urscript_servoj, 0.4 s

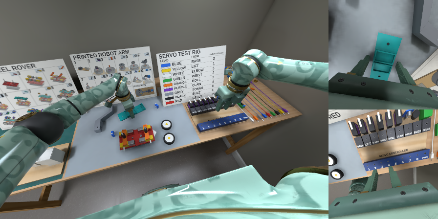R joints 98 76 -100 122 -125 101 13, 383 -355 141, 0 0 -100, 2 -100 0, 31. L joints 74 10 -81 56 -141 99 124, 567 87 13, 0 0 -100, 95 32 0, 74. Torso joints 355. Base. Camera 133 -18 535, 60 -15 -78, -24 -97 0
servoj([1.7177, 1.3310, -1.7379, 2.1232, -2.1774, 1.7552, 0.2295]) # right
rq_move(184) # right
servoj([1.2927, 0.1820, -1.4128, 0.9839, -2.4640, 1.7245, 2.1697]) # left
rq_move(85) # left
set_torso([0.355])
set_base([0.000, 0.000, 0.0000])

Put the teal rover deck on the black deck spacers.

servoj([1.2924, 0.1792, -1.4123, 0.9781, -2.4639, 1.7231, 2.1675]) # left
rq_move(136) # left
set_base([0.000, 0.000, -0.0001])
